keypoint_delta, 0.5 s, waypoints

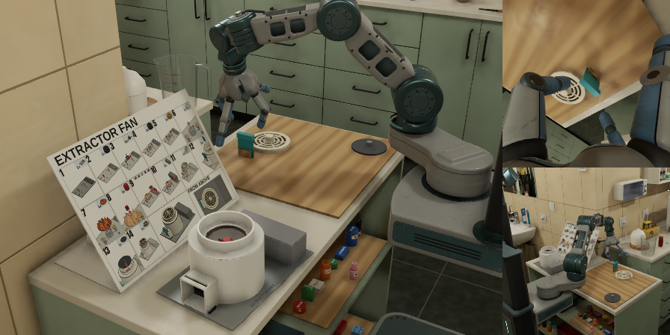R -27 676 1528, 13 96 23, -85 0 52, 76, tips 0 -47 157, 124 0 138, 0 47 157, -124 0 138. Base. Camera 797, -1 47 88, 100 1 0

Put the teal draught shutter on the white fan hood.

R500529499492501505507501495t500502500i500500500m500495500r500500500 B500500500
